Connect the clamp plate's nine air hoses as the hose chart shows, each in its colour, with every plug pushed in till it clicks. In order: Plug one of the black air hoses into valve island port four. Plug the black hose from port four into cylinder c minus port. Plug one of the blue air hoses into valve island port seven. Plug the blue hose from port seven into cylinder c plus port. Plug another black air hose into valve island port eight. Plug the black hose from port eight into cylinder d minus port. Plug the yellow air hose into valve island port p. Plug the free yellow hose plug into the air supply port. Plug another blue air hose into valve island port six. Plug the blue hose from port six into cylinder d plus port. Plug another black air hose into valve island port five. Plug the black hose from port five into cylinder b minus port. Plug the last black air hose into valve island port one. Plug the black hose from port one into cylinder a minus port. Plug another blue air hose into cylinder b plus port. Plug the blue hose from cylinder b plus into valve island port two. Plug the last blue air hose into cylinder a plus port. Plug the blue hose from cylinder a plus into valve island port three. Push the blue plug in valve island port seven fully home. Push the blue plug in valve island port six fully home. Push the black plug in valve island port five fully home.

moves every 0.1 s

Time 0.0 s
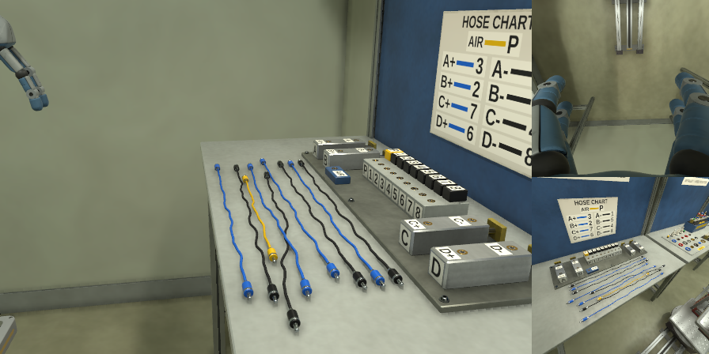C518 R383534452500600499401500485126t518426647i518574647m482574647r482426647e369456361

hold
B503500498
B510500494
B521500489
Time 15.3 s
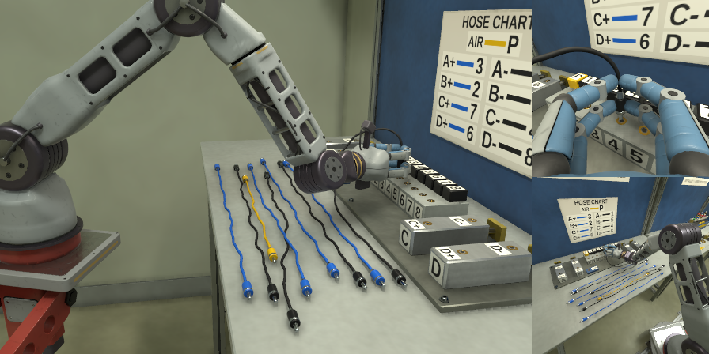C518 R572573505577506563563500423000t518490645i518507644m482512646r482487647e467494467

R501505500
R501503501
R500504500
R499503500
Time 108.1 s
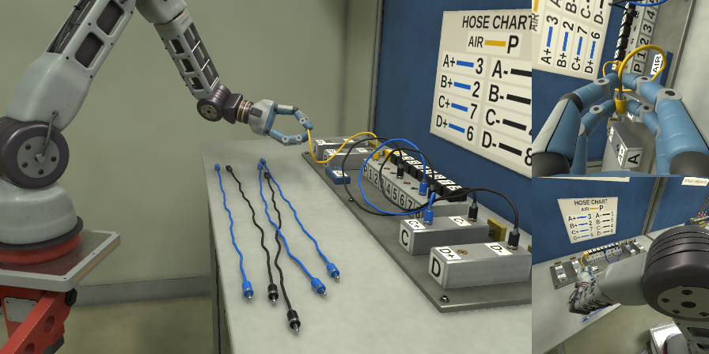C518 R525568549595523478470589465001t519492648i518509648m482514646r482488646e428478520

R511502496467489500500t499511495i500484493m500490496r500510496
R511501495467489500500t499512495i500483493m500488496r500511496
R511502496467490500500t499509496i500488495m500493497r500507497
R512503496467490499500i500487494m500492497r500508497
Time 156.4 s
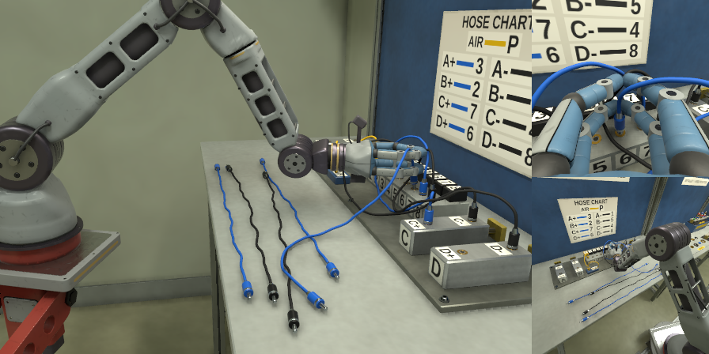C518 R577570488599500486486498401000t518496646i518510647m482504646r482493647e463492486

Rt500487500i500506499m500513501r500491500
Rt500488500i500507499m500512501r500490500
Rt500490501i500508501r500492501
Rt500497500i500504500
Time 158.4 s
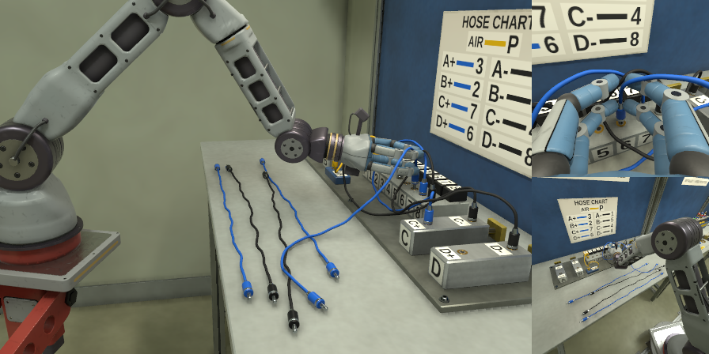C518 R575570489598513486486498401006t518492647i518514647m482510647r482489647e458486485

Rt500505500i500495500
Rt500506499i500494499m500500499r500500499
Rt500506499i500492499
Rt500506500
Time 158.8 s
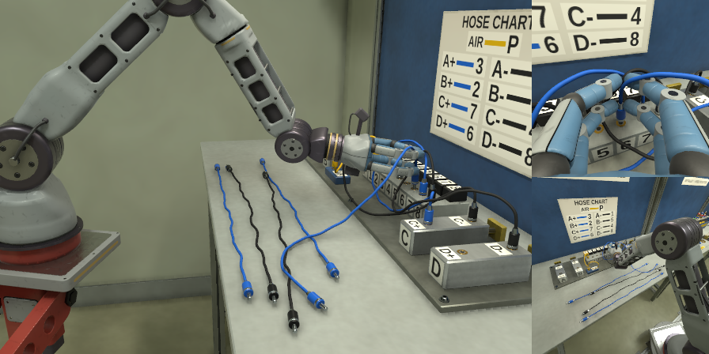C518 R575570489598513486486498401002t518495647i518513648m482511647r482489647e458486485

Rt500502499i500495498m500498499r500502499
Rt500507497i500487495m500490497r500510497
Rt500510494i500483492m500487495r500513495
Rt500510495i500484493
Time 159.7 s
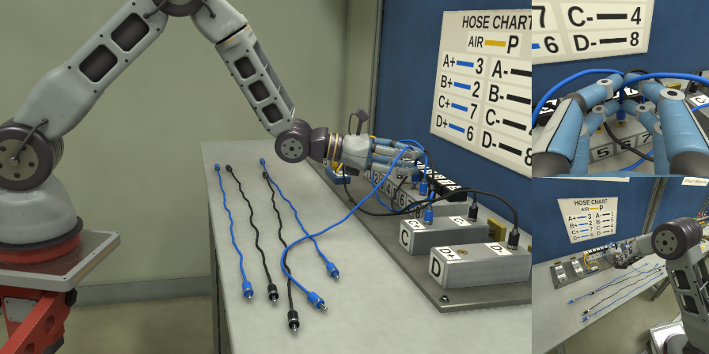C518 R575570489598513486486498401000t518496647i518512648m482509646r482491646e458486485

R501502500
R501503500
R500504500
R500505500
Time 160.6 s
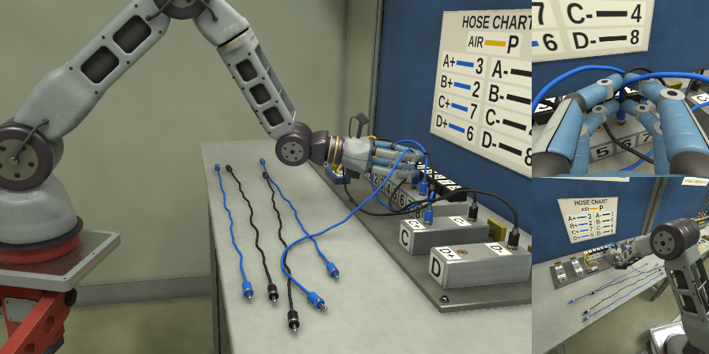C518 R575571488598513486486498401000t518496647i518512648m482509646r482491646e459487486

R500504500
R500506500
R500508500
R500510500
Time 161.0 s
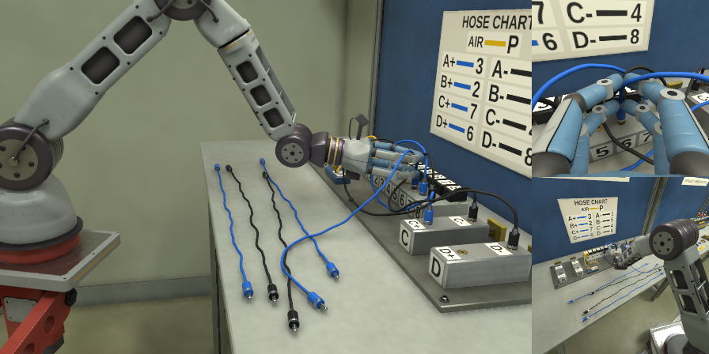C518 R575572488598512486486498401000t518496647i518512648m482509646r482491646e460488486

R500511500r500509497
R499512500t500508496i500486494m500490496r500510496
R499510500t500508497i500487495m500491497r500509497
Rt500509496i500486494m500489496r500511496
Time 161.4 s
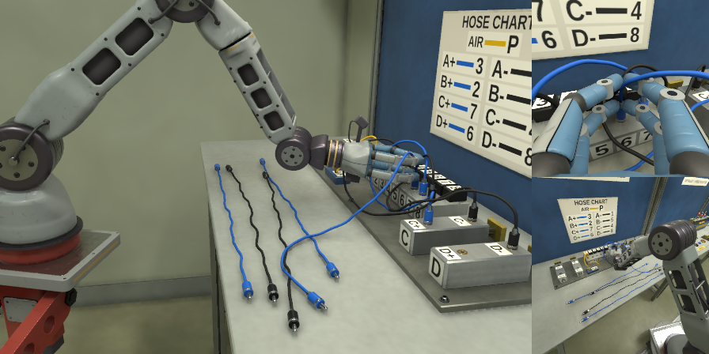C518 R575573488598512486486498401000t518496647i518511648m482509646r482491646e461489486

R500510500i500484493m500488495r500512495
Rt500510495i500483493m500486495r500513495
Rt500511495i500482492m500485494r500514494
Rt500512494i500481491m500484493r500515493
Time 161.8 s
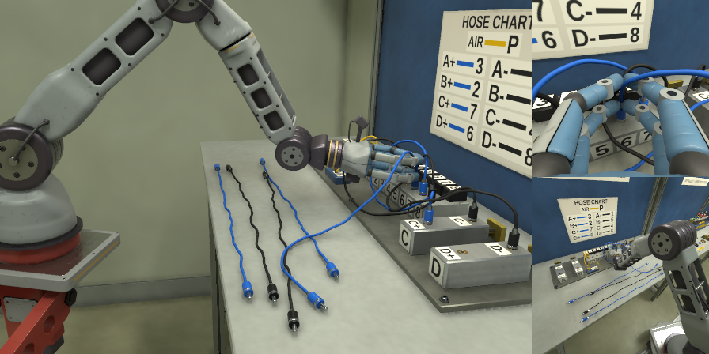C518 R575573488598512486486498401000t518497647i518511648m482509647r482491646e461489486

Rt500513493i500480490m500483492r500517492
Rt500514493i500478490m500482491r500518492
Ri500477489m500480491r500519491
Rt500515492i500476488m500479490r500520490
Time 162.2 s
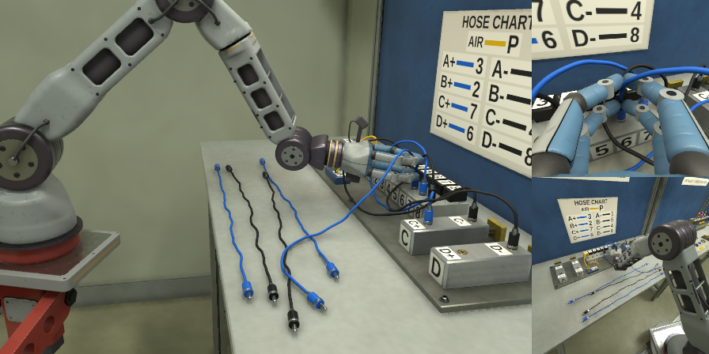C518 R575573489598512486486498401000t518497647i518510647m482509646r482492646e461489486

Rt500516491i500475487m500478489r500521489
Rt500513493i500479490m500482491r500517492
Rt500508496i500486494m500489495r500511495
Rt500507497i500488495m500491496r500508497
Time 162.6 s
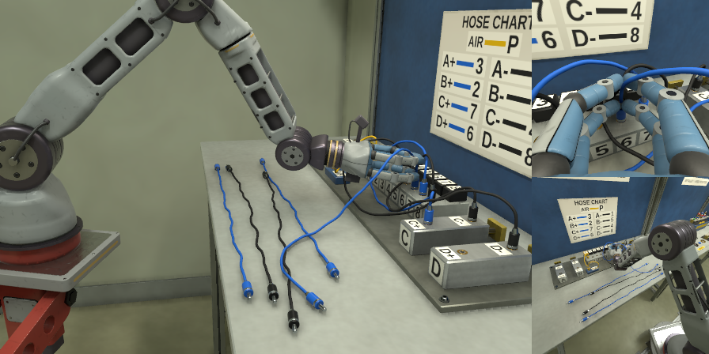C518 R575573489598512486486498401000t518497647i518510647m482509646r482491646e461489486

Rr500509497
Rt500508496i500486494m500489496r500511496
Rt500510496i500485494m500487495r500512495
Rt500510495i500484493m500486494r500513494
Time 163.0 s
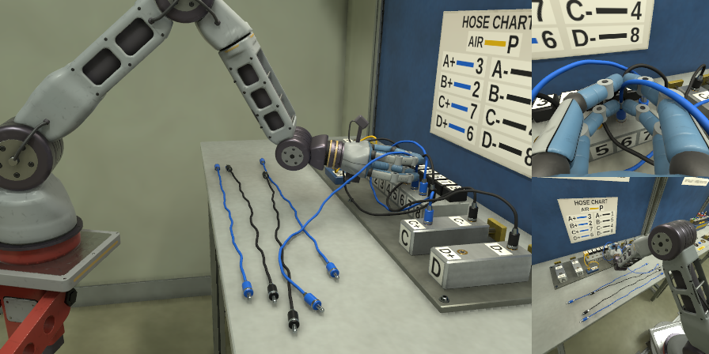C518 R575573489598512486486498401000t518497647i518510648m482509646r482491646e461489486

Rt500511494i500482492m500485493r500514493
Rt500512494i500481491m500483493r500516493
Rt500513493i500480490m500482492r500517492
Rt500514493i500479489m500481491r500518491
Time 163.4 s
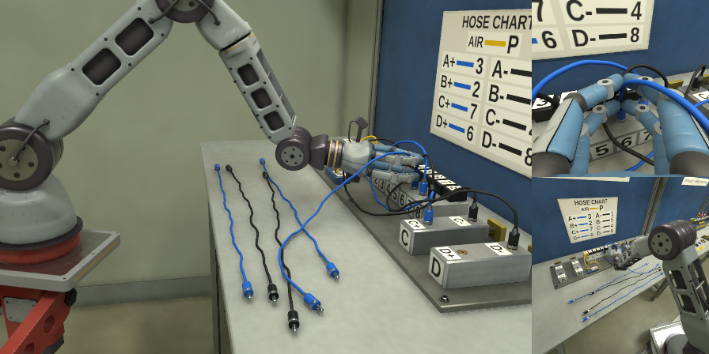C518 R575573489598512486486498401000t518497647i518510647m482509646r482492646e461489486

Ri500477488m500480490r500519490
R500509500t500514492
R500505500t500508495i500484492m500486494r500513494
R499501500t500495498i500497497m500499498r500500498
R500501500t500487500i500507499m500508500r500491501
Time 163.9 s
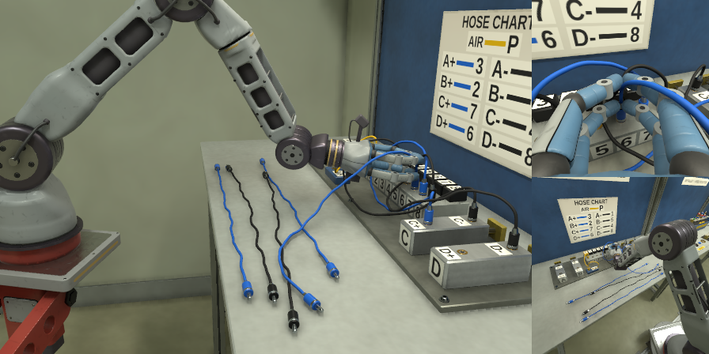C518 R575573488598513486486498401000t518495646i518509647m482509646r482491646e460488486

R498501500t500486500i500509499m500509500r500490500
R487499502t500488500i500510500m500510501r500490501
R475496504t500496500i500505501m500505501r500492501
R467493505i500501501m500501501r500496501
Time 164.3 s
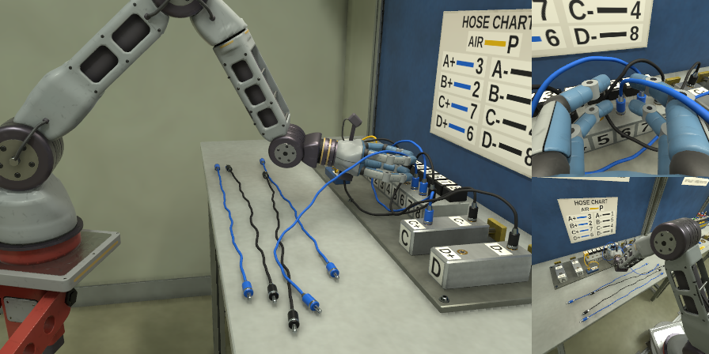C518 R570573489598513486486498401022t518481646i518519646m482519646r482481646e457486486

R463492505t500498500i500503500m500503500r500497500
R463486505t500494500i500507500m500506500r500495500
R466481505t500493501i500508500m500507500r500495500
R472473504t500495500i500507500
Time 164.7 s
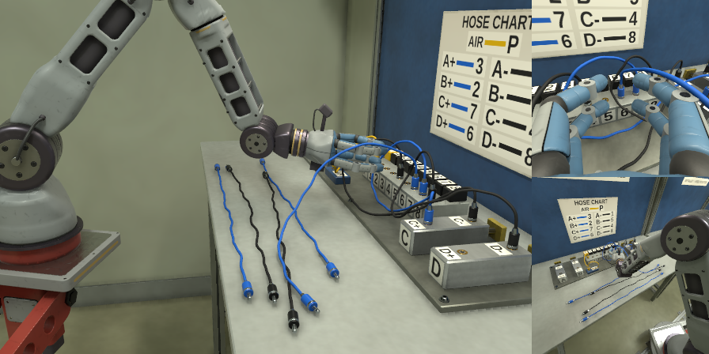C518 R555567491598513486487498401032t518476646i518524647m482523647r482476647e448477487

R478468503i500503500r500498500
R484468502t500499500i500501500
R488474502i500499500
R493485501
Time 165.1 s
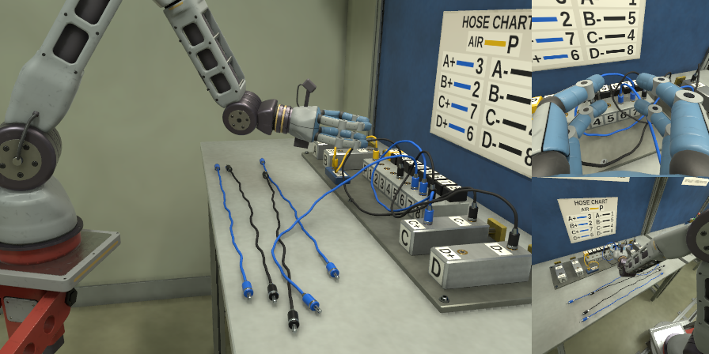C518 R547555492598513486486498401037t518474647i518527647m482526647r482474647e435468486

hold
hold
R501500500
hold
hold
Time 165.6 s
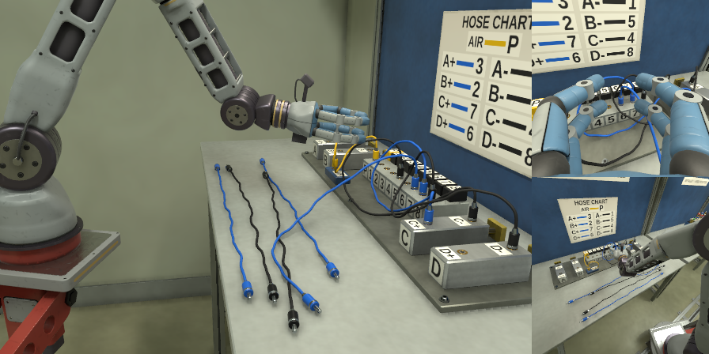C518 R547553493598513486486498401037t518474647i518526647m482526647r482474647e433468485

R499501498501501500500t500501500m500499500r500501500
R496503488505506501500t500504500i500496500m500495500r500504500
R493505476511513501500t500505500i500495500m500494500r500505500
R490507467517519500500t500505500i500495500m500494500r500505500
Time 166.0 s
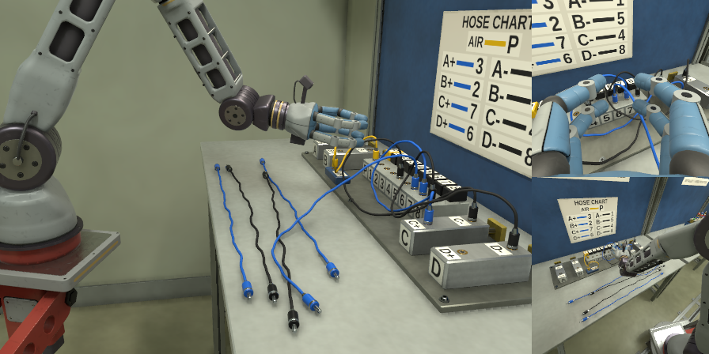C518 R545554487596515479478506403031t518477647i518524647m482522647r482477647e433467485

R488509463520523499500t500505500i500495500m500495500r500505500
R488508463522526498500t500503499i500496499m500496499r500504499
R490508466522527497500t500508497i500488496m500488495r500512496
R491507469522527496500t500501500i500498500m500499500r500501500
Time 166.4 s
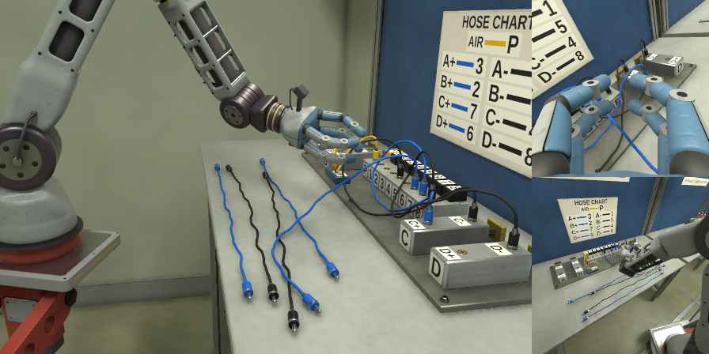C518 R540558471585523453447534422018t518483646i518517646m482516646r482484646e433468485

R491507470522526494500t500503500i500495499m500495499r500505499
R492506471522526493500t500497502i500504502m500506502r500495502
R493506473521526493500m500504501r500497501
R493506475521527492500
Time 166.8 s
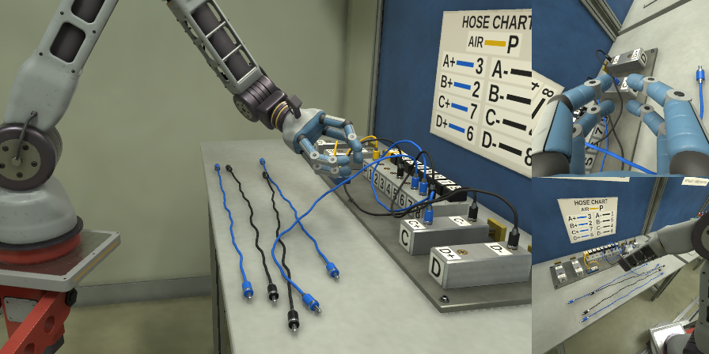C518 R536561459566535433429559461017t518483647i518516646m482516646r482484646e435468484

R494505476520527491500
R494504476520526491500
R494504476519526490500
R494504476519526490500
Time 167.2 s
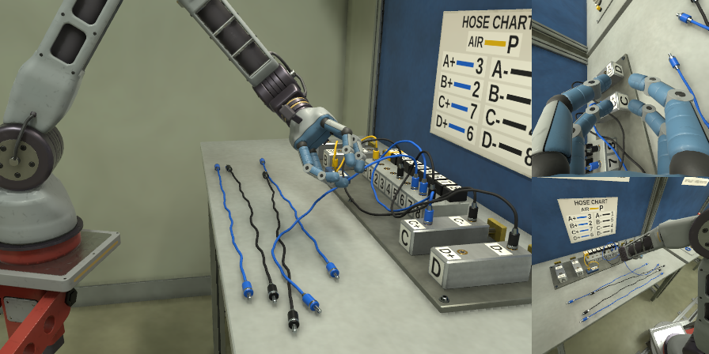C518 R533563448544548424433574508019t518482647i518517646m482517646r482483646e437469481

R495505477519527490500
R495504476519527489500
R495505477518527489500
R494503477518527489500
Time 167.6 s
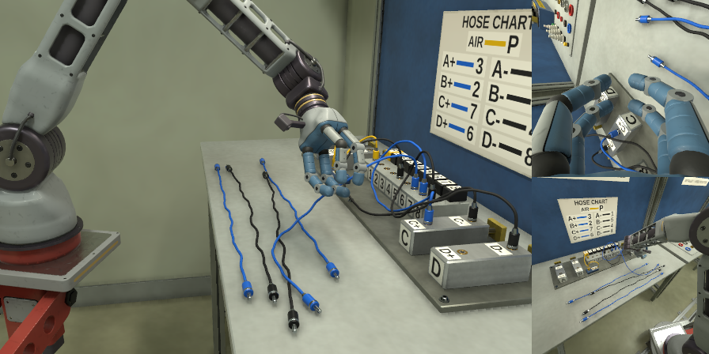C518 R530566438523563426457575550019t518482647i518518646m482518646r482483646e440470476

R494504477518527490500
R494503475517527490500
R495504475517527490500
R494504475516527489500
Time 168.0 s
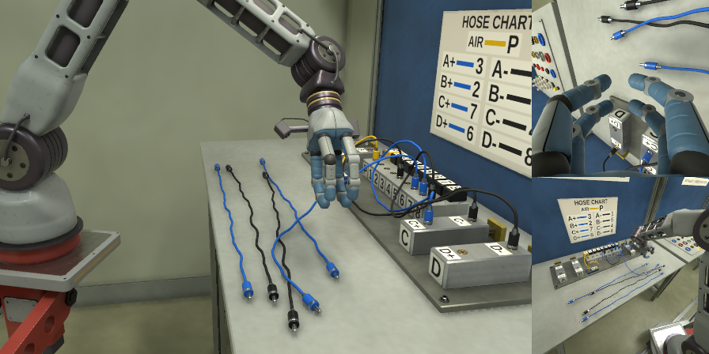C518 R527568429507578438493562578019t518482647i518518646m482518646r482483646e441471469

R494504475516528489500
R493504475516528490500
R493505474517528491500
R492506473516528491500
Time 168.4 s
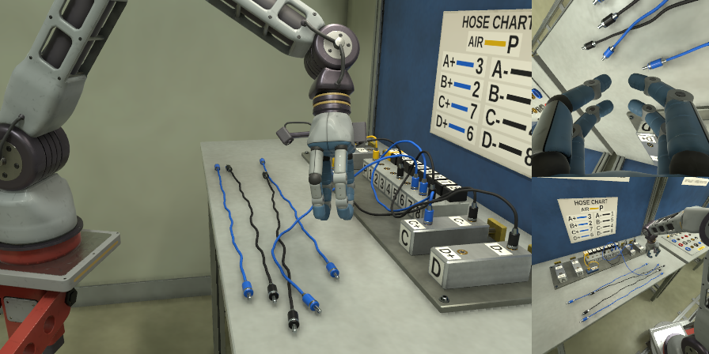C518 R523570419498591458535540584019t518482647i518518646m482518646r482483646e441472460

R493506471516529491500
R492507471516529491500
R491510470516529492500
R491514470516529493500
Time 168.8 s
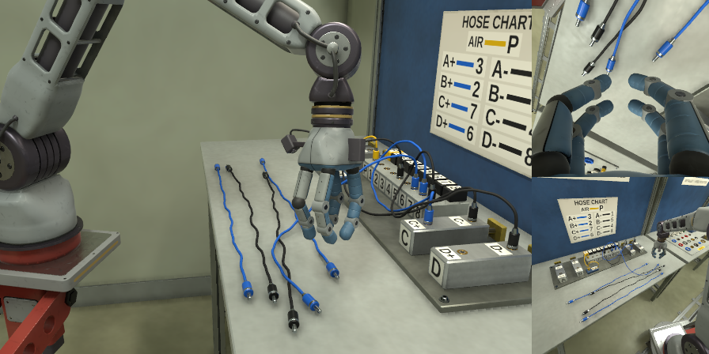C518 R520574408497598481572515567019t518482647i518518646m482518646r482483646e441473449

R492518471515527494500
R493520476512521496500
R494520482508514498500
R497513490504507499500
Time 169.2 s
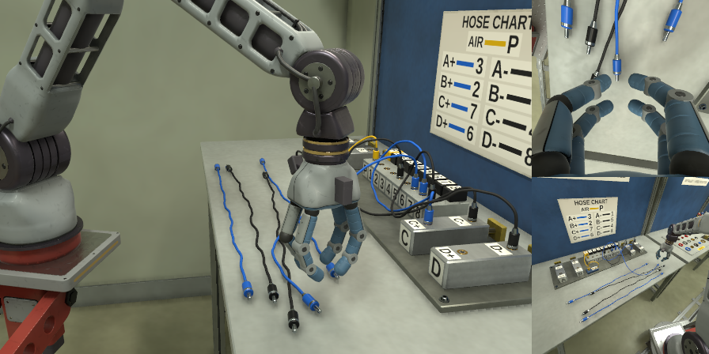C518 R517582398500600499590501543019t518482647i518518646m482518646r482483646e442478438

R499505497
hold
hold
R495507508t500499500i500502500m500502500r500498500
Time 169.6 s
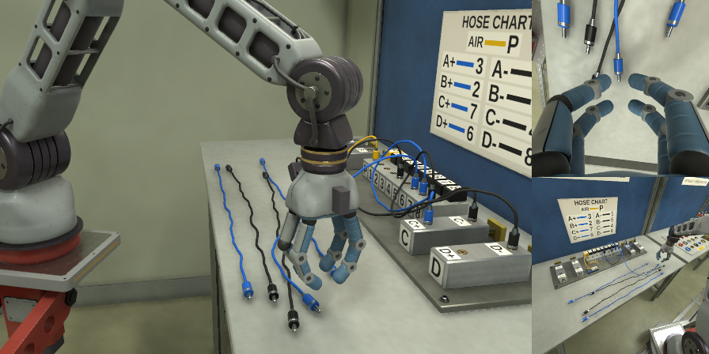C518 R517583397500600500591500541019t518482647i518518646m482518646r482483646e443478438

R490515516501500501500t500497500i500503500m500503500r500496500
R488522519i500503500m500503500
R489525517
R493525511
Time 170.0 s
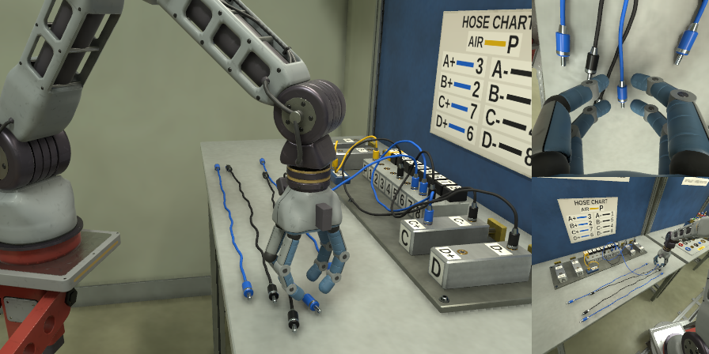C518 R512593405500600501591500541025t518479647i518521647m482521646r482479646e442477440

R497522505
R500513501
R500504500
Rr500500501
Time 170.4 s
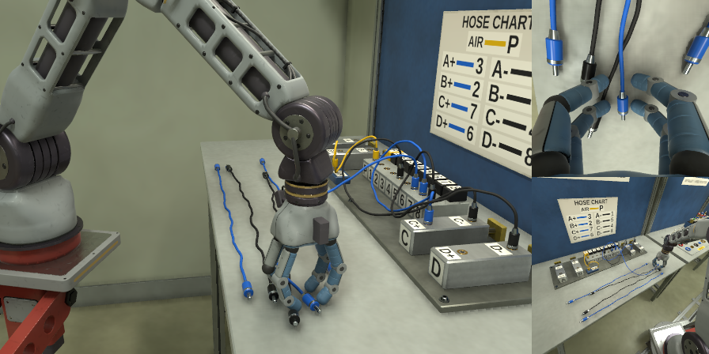C518 R512597405499600500591500541025t518479647i518521647m482521646r482479646e444479439

R500502500501500500500t500502500i500498500m500499500
Rt500506500i500495500m500495500r500504501
hold
Rt500506500i500495500m500495500
